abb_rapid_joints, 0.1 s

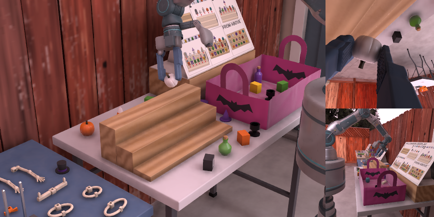R joints -12 46 85 31 72 -110, 549 233 226, -40 41 -82, -90 -34 27, 40. Torso joints 208. Base. Camera -357 1508 861, 54 -72 -43, -80 -60 -1
MoveAbsJ [-11.9,46.1,84.8,30.7,72.2,-109.8], vmax, fine, tool0;
g_MoveTo 40.5;
Set_torso [208.4];
Set_base [0.0,0.0,0.0];

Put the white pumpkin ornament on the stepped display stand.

MoveAbsJ [-14.2,54.4,74.8,38.5,76.8,-120.5], vmax, fine, tool0;
g_MoveTo 31.0;
